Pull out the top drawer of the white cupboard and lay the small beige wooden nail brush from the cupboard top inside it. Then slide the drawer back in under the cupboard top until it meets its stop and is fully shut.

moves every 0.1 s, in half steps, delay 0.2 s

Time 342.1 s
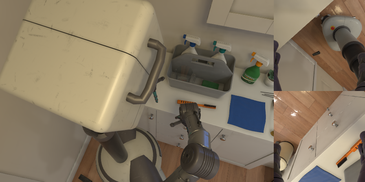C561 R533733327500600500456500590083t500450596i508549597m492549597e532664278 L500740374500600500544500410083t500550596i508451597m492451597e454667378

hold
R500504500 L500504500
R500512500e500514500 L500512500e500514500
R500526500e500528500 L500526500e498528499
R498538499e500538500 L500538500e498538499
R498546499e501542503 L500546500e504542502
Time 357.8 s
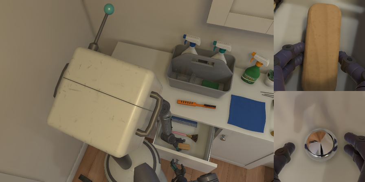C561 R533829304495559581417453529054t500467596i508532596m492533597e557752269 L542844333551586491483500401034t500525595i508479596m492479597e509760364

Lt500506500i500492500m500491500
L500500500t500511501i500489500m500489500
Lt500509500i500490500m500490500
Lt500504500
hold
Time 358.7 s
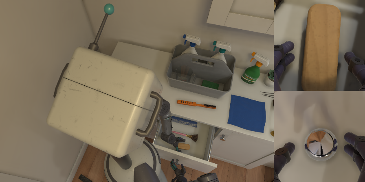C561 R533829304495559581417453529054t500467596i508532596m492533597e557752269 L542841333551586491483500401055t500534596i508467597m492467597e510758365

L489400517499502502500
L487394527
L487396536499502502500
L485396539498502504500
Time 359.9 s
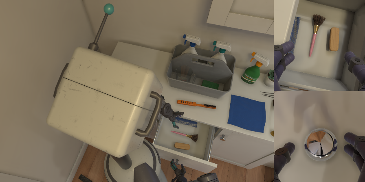C561 R533829304495559581417453529054t500467596i508532596m492533597e557752269 L534781353550586490482499402055t500534596i508467597m492467597e482698364

L498490504
hold
hold
R507500521
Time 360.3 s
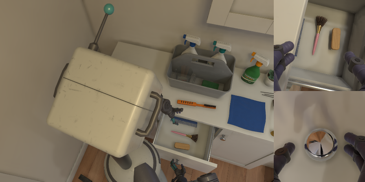C561 R533829304495559581417453529054t500467596i508532596m492533597e557752269 L533778354550586491483500402055t500534596i508467597m492467597e479696361

R516500548
R524500570
R529498586
R530498593m500499501
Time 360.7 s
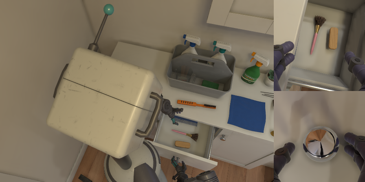C561 R536829312494559581416453528055t500467596i508532596m492533596e555751273 L533778354550586491483500402055t500534596i508467597m492467597e479696361

R532500594 L500500500
R531500591
R532500589
R529500590
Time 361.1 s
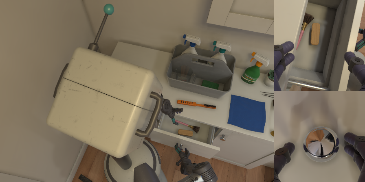C561 R543829331494559581417453528055t500466596i508532596m492533597e552751281 L533778354550586491483500402055t500534596i508467597m492467597e479696361

R528498588m500498501
R525498577
R523498563
R517498546
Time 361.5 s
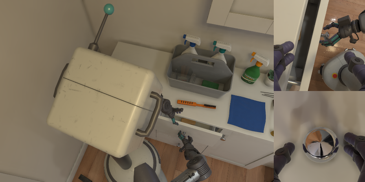C561 R549829350494559581417453528054t500467596i508532596m492532597e547756287 L533778354550586491483500402055t500534596i508467597m492467597e479696361

R514498536
R510500529m500499500
R508502524
R505500513
